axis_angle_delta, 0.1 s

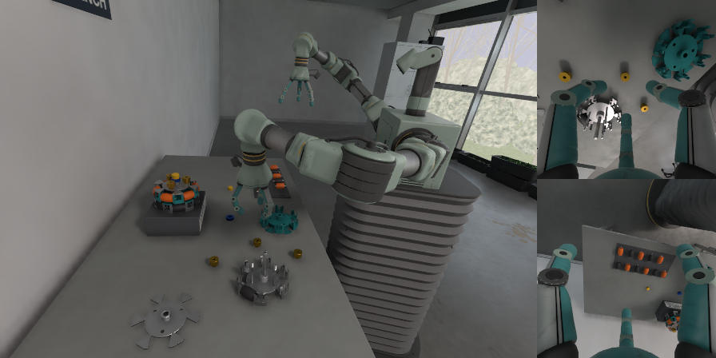R 450 -291 365, 0 -1 -100, 0 100 -1, 142, tips 0 -82 147, 71 41 147, -71 41 147. L 480 342 135, -4 -11 -99, -13 -99 12, 63, tips 0 40 147, 34 -20 146, -34 -20 146. Base. Camera 343 962 513, 15 -90 -41, -98 -20 7

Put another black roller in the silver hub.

right position: 0.0 0.0 0.0; rotation: 0.89 -0.46 -0.02 0.1
left position: 1.2 -7.5 -0.3; rotation: 0.24 0.00 0.97 5.2; gripper: 6.3; thumb: 0.0 0.0 0.0; index: 0.1 0.0 0.0; middle: 0.0 0.0 0.0
base: 0.0 0.0 0.0
